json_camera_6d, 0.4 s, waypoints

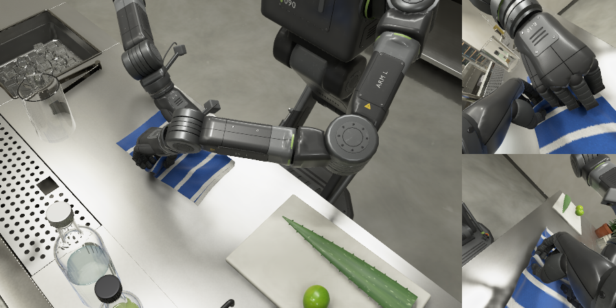R -100 -43 1125, 1 64 76, 80 45 -40, 16, tips 15 34 123, 21 64 125, 4 67 125, -13 63 122, -28 65 110. L -161 17 1075, -2 62 78, 80 48 -36, 16, tips 15 -35 123, 21 -63 125, 4 -67 124, -13 -63 122, -28 -65 109. Camera 862, 0 -63 -78
{"right": {"position": [-0.100, -0.043, 1.125], "rotation": [0.602, -0.616, 0.508, 0.798, 0.454, -0.397], "gripper": 0.016, "thumb": [0.015, 0.034, 0.123], "index": [0.021, 0.064, 0.125], "middle": [0.004, 0.067, 0.125], "ring": [-0.013, 0.063, 0.122], "little": [-0.028, 0.065, 0.110]}, "left": {"position": [-0.161, 0.017, 1.075], "rotation": [0.602, -0.620, 0.503, 0.798, 0.480, -0.364], "gripper": 0.016, "thumb": [0.015, -0.035, 0.123], "index": [0.021, -0.063, 0.125], "middle": [0.004, -0.067, 0.124], "ring": [-0.013, -0.063, 0.122], "little": [-0.028, -0.065, 0.109]}}

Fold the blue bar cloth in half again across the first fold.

{"right": {"position": [-0.100, -0.042, 1.128], "rotation": [0.603, -0.618, 0.505, 0.797, 0.455, -0.396], "gripper": 0.003, "thumb": [0.016, 0.043, 0.120], "index": [0.021, 0.059, 0.124], "middle": [0.004, 0.063, 0.124], "ring": [-0.013, 0.061, 0.122], "little": [-0.027, 0.064, 0.110]}, "left": {"position": [-0.160, 0.020, 1.079], "rotation": [0.600, -0.621, 0.503, 0.800, 0.477, -0.365], "gripper": 0.003, "thumb": [0.016, -0.044, 0.120], "index": [0.021, -0.058, 0.123], "middle": [0.004, -0.063, 0.124], "ring": [-0.013, -0.062, 0.122], "little": [-0.027, -0.064, 0.109]}}
